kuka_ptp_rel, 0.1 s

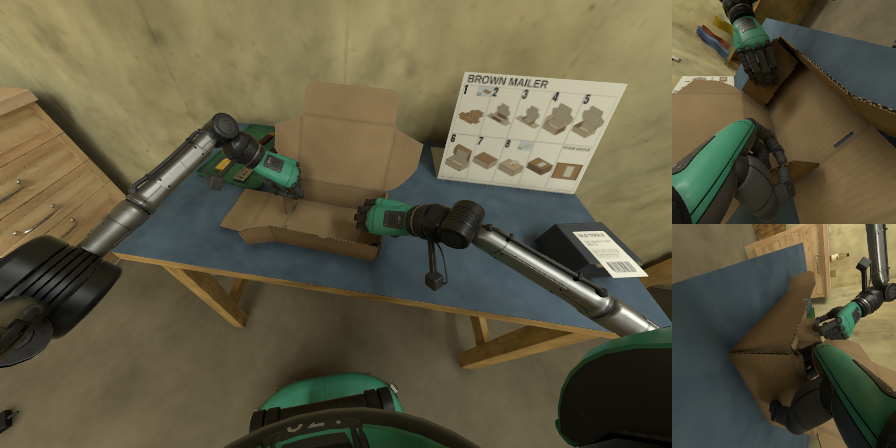R joints 9 57 -22 129 43 -45 -40, 468 -173 844, 61 -14 -78, 27 96 4, 37, tips 16 27 123, 18 82 125, 3 76 125, -13 76 121, -28 79 109. L joints 66 20 -52 65 86 -77 -85, 588 36 853, 25 -9 -96, 34 94 0, 0, tips 17 -36 105, 20 -50 104, 6 -45 63, -10 -43 56, -22 -41 51. Torso joints 231. Base. Head -9 43. Camera 139 -12 1276, 62 -11 -78, -15 -99 2

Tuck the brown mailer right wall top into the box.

R: PTP_REL {A1 -0.09, A2 0.97, A3 0.50, A4 -1.21, A5 5.67, A6 1.90, A7 -1.66}
R: GRIP(37.5)
R: SET_thumb({thumb_x 0.6, thumb_y -6.7, thumb_z 1.6})
R: SET_index({index_x 3.0, index_y 1.4, index_z 0.0})
R: SET_middle({middle_x 1.0, middle_y -2.6, middle_z 0.0})
R: SET_ring({ring_x 0.0, ring_y -1.5, ring_z 0.0})
R: SET_little({little_x 0.0, little_y -1.1, little_z 0.0})
